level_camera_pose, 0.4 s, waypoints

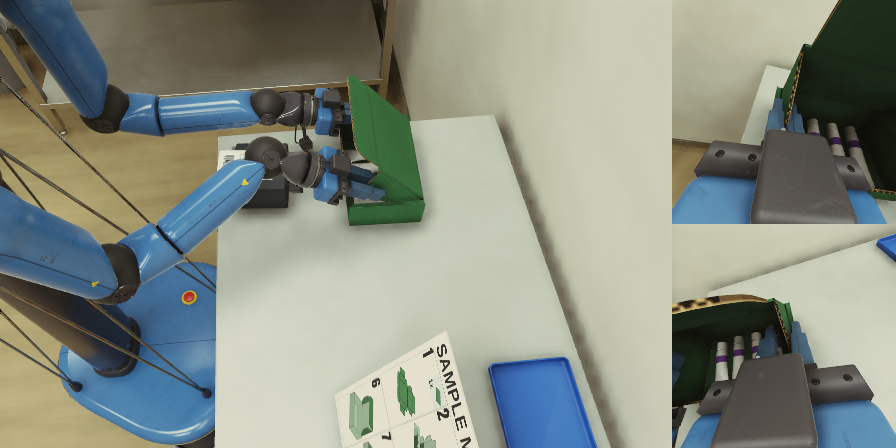R 79 834 586, 89 45 3, 2 4 -100, 22. L 79 853 789, 98 20 9, 10 -4 -99, 6. Base. Camera 1827, 0 86 52, 100 0 0
R520708396589545503502504400022 L520713447598520509510496401006 B500500500

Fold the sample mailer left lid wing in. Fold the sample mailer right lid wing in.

R515706396589545503502504400022 L520714447597521509510496401000
